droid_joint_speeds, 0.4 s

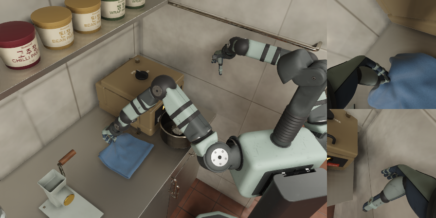R joints 143 -8 56 69 60 -27 -11, 561 34 365, 0 0 -100, 100 0 0, 81, tips 13 -10 103, 18 89 104, 3 90 105, -11 90 102. L joints 130 26 -42 100 -13 6 12, 422 569 80, -4 -6 -100, -66 -75 7, 1, tips 13 -31 106, 18 -45 106, 2 -43 106, -11 -39 102. Torso joints 773. Camera -389 519 1086, 69 -17 -71, -19 -98 5

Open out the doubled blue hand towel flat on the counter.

[0.00, 0.00, 0.00, 0.01, 0.00, 0.00, 0.00, 0.00, 0.000, 0.000, 0.000, 0.000, 0.000, 0.000, 0.000, 0.000, 0.000, 0.000, 0.000, 0.000, 0.06, -0.03, -0.04, 0.03, -0.02, -0.07, -0.02, 1.00, 0.000, 0.000, 0.000, 0.000, 0.000, 0.000, 0.001, 0.003, 0.001, 0.000, 0.000, 0.000, 0.000]
